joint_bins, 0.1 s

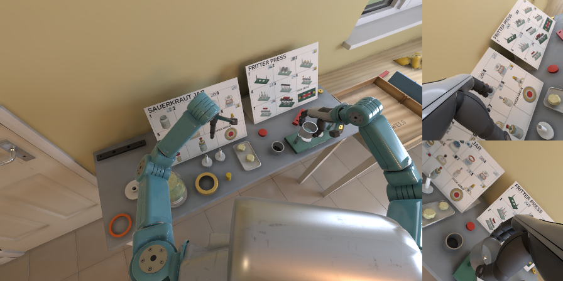R joints 69 44 -40 98 66 -83 7, 566 -231 197, 0 0 -100, 85 53 0, 51, tips 15 13 124, 21 78 125, 4 78 126. L joints 72 22 -36 108 36 -115 45, 542 148 254, 0 0 -100, -100 0 0, 96, tips 15 12 123, 21 -106 124, 4 -106 125. Torso joints 295. Base. Camera 81 110 846, 54 6 -84, 5 -100 -4

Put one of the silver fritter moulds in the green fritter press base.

129 127 128 120 128 130 123 95 128 128 128 128 128 128 128 128 128 128 128 128 128 128 128 128 255 128 128 128 128 128 128 128 128 128 128 128 128 128
